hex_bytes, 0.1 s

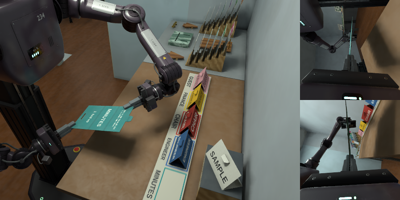R -309 671 607, 74 -13 66, 24 97 -9, 0. L -92 620 656, -86 18 -48, 25 97 -9, 1. Base. Camera 783, 0 66 75, 100 0 0

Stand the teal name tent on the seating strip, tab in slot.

8127F78267A87FB873FEE7EB8147D879080685CFFF800800800
